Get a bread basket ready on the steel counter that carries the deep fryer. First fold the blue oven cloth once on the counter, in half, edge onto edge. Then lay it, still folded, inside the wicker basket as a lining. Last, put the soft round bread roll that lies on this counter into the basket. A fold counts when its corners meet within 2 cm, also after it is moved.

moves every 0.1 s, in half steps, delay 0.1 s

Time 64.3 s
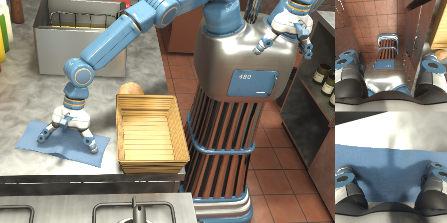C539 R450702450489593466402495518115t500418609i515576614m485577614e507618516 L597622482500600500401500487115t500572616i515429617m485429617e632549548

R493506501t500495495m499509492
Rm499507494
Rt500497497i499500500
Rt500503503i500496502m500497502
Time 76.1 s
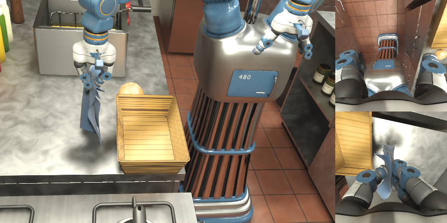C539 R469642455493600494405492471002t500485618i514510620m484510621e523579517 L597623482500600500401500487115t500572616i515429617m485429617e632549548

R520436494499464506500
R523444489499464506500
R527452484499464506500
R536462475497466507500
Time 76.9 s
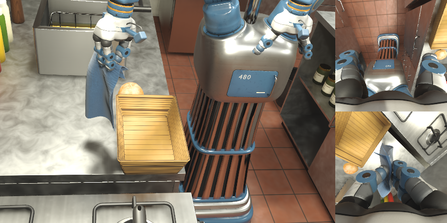C539 R483624445488598483434479427002t500486618i513510620m483510621e532569519 L597622482500600500401500487115t500572616i515429617m485429617e632549548

R558502447487466505500
R560500446487466505500
R559500448489466506500
R559500448489466506500
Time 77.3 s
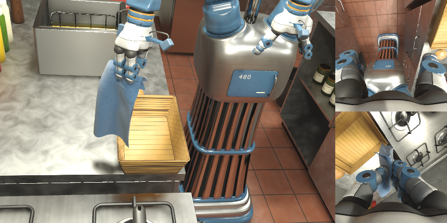C539 R496624433490595471456470415001t500486617i513510620m483510620e536569518 L597623482500600500401500487115t500572616i515429617m485429617e632549548

R558500447487466505500
R558500447487466505500
R559502448486466507500
R555506453486466507500
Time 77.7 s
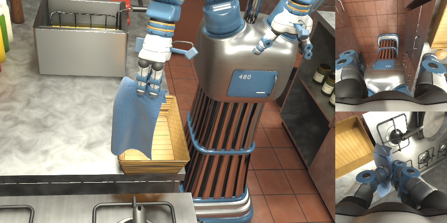C539 R509624421495592461481461410001t500486617i513510620m483510620e539571515 L597622482500600500401500487115t500572616i515429617m485429617e632549548

R547514460489468506500
R536528475498474504500
R523542489506480501500
R510556502511484501500
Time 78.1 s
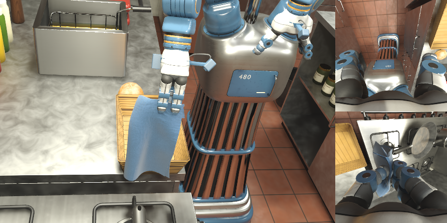C539 R519629414501590456502456410001t500486617i513510620m482510620e540576511 L597622482500600500401500487115t500572616i515429617m485429617e632549548

R503560512513488501500
R500552515511492501500
R499544513509492500500
R498524508
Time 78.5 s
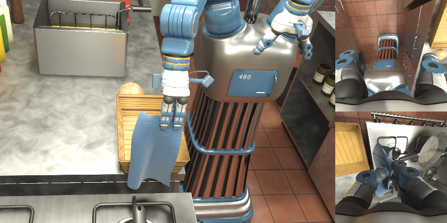C539 R519641416504593464510464407001t500486617i513510620m482509620e539581509 L597622482500600500401500487115t500572616i515429617m485429617e632549548

hold
R499498502502500501500
hold
hold
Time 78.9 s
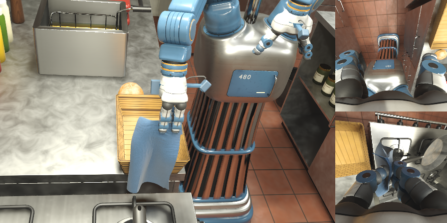C539 R519643416504594466512466407001t500486617i513510620m482509620e539582508 L597622482500600500401500487115t500572616i515429617m485429617e632549548

hold
hold
hold
hold
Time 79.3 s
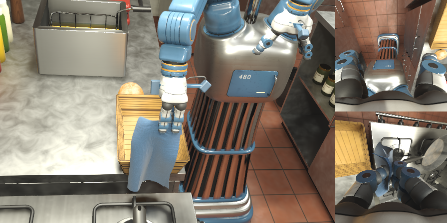C539 R519643416504594466511466407001t500486617i513510620m482509620e539582508 L597622482500600500401500487115t500572616i515429617m485429617e632549548

hold
hold
R499498502
hold
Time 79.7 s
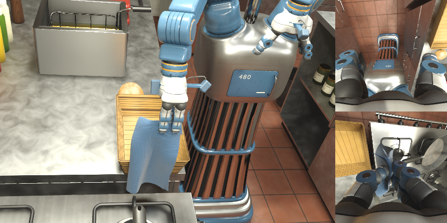C539 R519643416504594466511466407001t500486617i513510620m482509620e539582508 L597623482500600500401500487115t500572616i515429617m485429617e632549548

hold
hold
hold
R501500503
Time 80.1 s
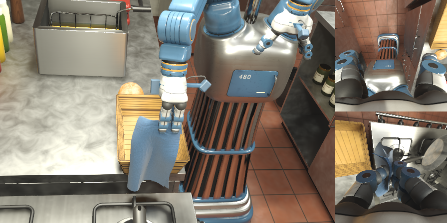C539 R519643416504594466511466407001t500486617i513510620m482509620e539582508 L597623482500600500401500487115t500572616i515429617m485429617e632549548

R500502518506500501500
R498506537513500501500
R496514560521500503500
R497518578529500505500
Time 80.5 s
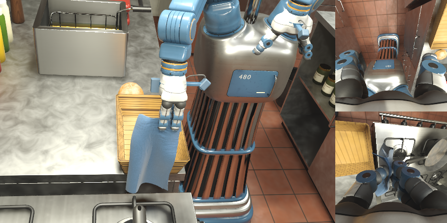C539 R519645422504596472511472405001t500486617i513510620m482509620e539578510 L597623482500600500401500487115t500572616i515429617m485429617e632549548

R498522585531498504500
R496524584531498504500
R494526579525500503500
R491528575519500502500
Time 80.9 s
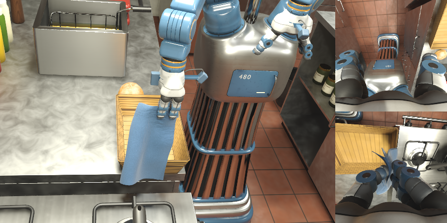C539 R518650440501600494513494401001t500486617i513510620m482509620e540572514 L597623482500600500401500487115t500572616i515429617m485429617e632549548

R492530574514500502500e505476513
R490534573514500502500
R489538570514500502500
R489542566513500501500
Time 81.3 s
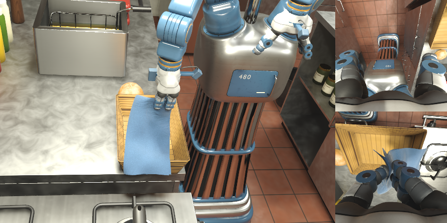C539 R516657456499600506513506401001t500486617i513510620m482509620e540567517 L597622482500600500401500487115t500572616i515429617m485429617e632549548

R490542559513500501500
R491544553513500501500
R491546547513500501500
R493548543513500501500
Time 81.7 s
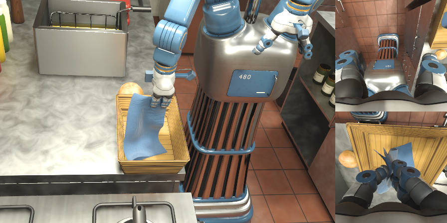C539 R514667468498599515512515402000t500486617i513510620m483508620e539568517 L597622482500600500401500487115t500572616i515429617m485429617e632549548

R492550540513500501500
R492552540513500501500
R491550538510500502500
R494546532510500502500
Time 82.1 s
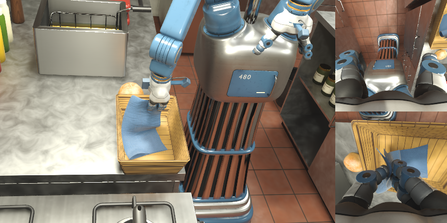C539 R512678477497597524512524404000t500487617i514509620m483508620e539573514 L597622482500600500401500487115t500572616i515429617m485429617e632549548

R495544531511500501500
R494544526509500500500
R495540524508500502500
R496534522508500502500t500513492
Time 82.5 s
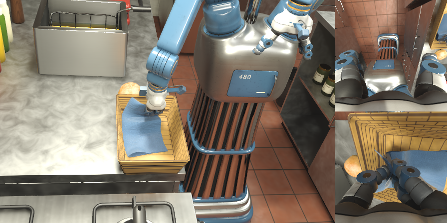C539 R511688483497595531512531406000t500487617i515508620m483508620e538579510 L597622482500600500401500487115t500572616i515429617m485429617e632549548

R498520514
R498506504
hold
hold
R502482490496500500500
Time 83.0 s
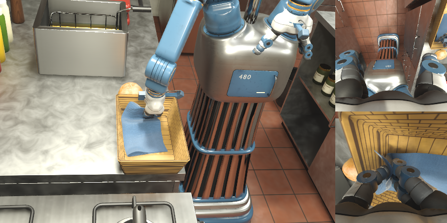C539 R510692485496594534512534407000t500487617i516508620m483508620e538581509 L597622482500600500401500487115t500572616i515429617m485429617e632549548

R506464478491500500500
R506448468486500498500
R506438463484500497500
R508434460483500499500
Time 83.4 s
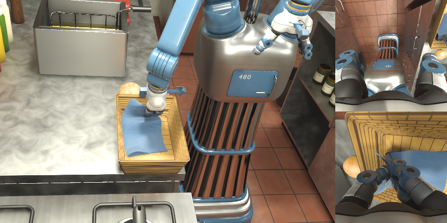C539 R511683480497596526512526404000t500488617i516508620m483508620e538573514 L597622482500600500401500487115t500572616i515429617m485429617e632549548

R509434458483500499500
R509432453484500497500
R509428447484500497500
R511428443486500498500
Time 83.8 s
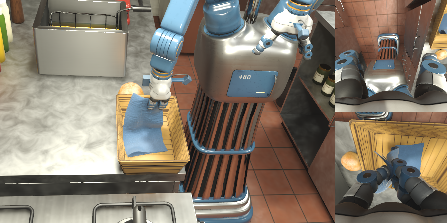C539 R513669470498599514513514402000t500488617i516508620m483509620e538566519 L597623482500600500401500487115t500572616i515429617m485429617e632549548

R510428441486500498500
R509426442486500498500
R508426444485500500500
R510424445485500500500e511492505
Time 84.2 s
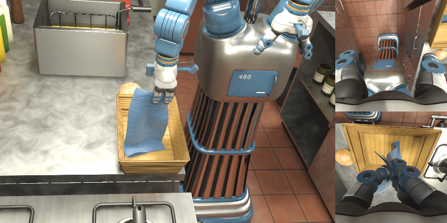C539 R515652457500600503513503401000t500488617i516508620m483509620e539564521 L597623482500600500401500487115t500572616i515429617m485429617e632549548

R509424447486500498500e510494502
R509424447486500498500e505500498
R508428444484500497500
R509440438481500498500
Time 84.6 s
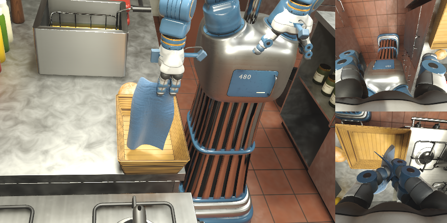C539 R518636445501600492513492401000t500488617i516508620m483509620e540564521 L597623482500600500401500487115t500572616i515429617m485429617e632549548

R510454432477500498500
R511472424473500496500
R510486421469500496500
R509498420465500495500
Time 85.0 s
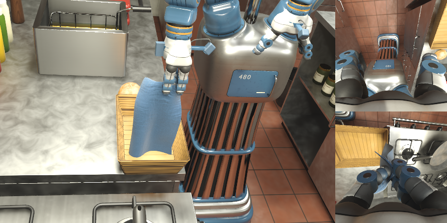C539 R520627429503597474512474404000t500488616i516508620m483509620e540568517 L597622482500600500401500487115t500572616i515429617m485429617e632549548

R509506425467500496500
R508526444479502497500
R504542467494502499500
R500554491506500501500
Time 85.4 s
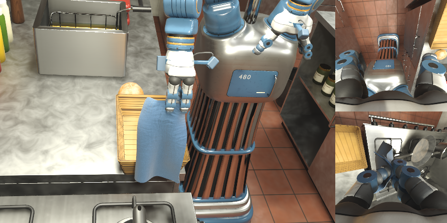C539 R521631415506590457511457411000t500488616i516509620m483509620e539575512 L597622482500600500401500487115t500572616i515429617m485429617e632549548

R498558508514500502500
R500554515514500502500
R498544514513500501500
R498524510
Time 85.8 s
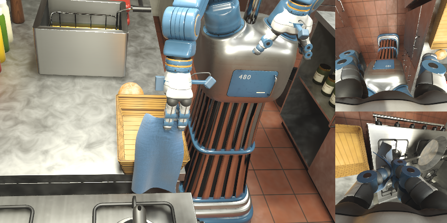C539 R521643416505594466512465407000t500488616i516509620m483509620e540581508 L597622482500600500401500487115t500572616i515429617m485429617e632549548

R500508504502500501500
hold
hold
hold
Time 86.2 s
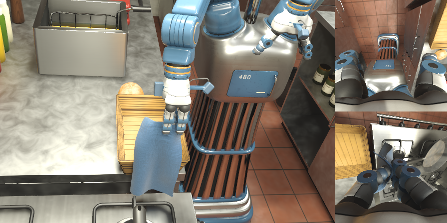C539 R521645417504594467512467406000t500488616i516509620m483509620e540581508 L597622482500600500401500487115t500572616i515429617m485429617e632549548

hold
hold
hold
hold
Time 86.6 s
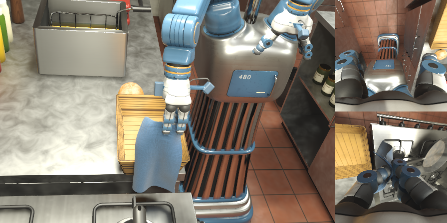C539 R521645417504594467512467406000t500488616i516509620m483509620e540581508 L597623482500600500401500487115t500572616i515429617m485429617e632549548

hold
hold
hold
hold
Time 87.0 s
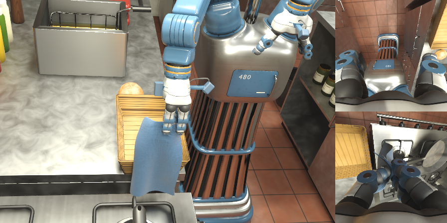C539 R521645417504594467512467406000t500488616i516509620m483509620e540581508 L597623482500600500401500487115t500572616i515429617m485429617e632549548

hold
hold
hold
hold
